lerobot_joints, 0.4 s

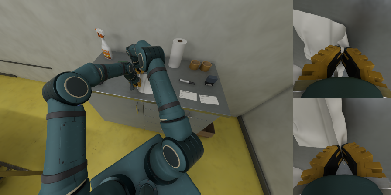R joints 2 56 -18 58 -21 67 38, 676 -362 60, -9 -24 -97, 64 73 -24, 0. L joints -28 67 15 71 -22 42 10, 557 -265 61, 6 -36 -93, 64 73 -24, 0. Torso joints 118. Camera 72 -40 606, 50 -32 -80, -54 -84 0
{"right_j1.pos": 2.0, "right_j2.pos": 56.3, "right_j3.pos": -18.0, "right_j4.pos": 57.8, "right_j5.pos": -21.1, "right_j6.pos": 66.9, "right_j7.pos": 37.6, "right_grip.pos": 0, "left_j1.pos": -28.4, "left_j2.pos": 66.6, "left_j3.pos": 14.7, "left_j4.pos": 70.8, "left_j5.pos": -21.7, "left_j6.pos": 42.1, "left_j7.pos": 10.0, "left_grip.pos": 0, "t1.pos": 117.8}

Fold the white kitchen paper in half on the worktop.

{"right_j1.pos": 2.0, "right_j2.pos": 56.3, "right_j3.pos": -18.0, "right_j4.pos": 57.8, "right_j5.pos": -21.1, "right_j6.pos": 66.9, "right_j7.pos": 37.6, "right_grip.pos": 1, "left_j1.pos": -28.4, "left_j2.pos": 66.6, "left_j3.pos": 14.7, "left_j4.pos": 70.8, "left_j5.pos": -21.7, "left_j6.pos": 42.1, "left_j7.pos": 10.0, "left_grip.pos": 0, "t1.pos": 117.8}
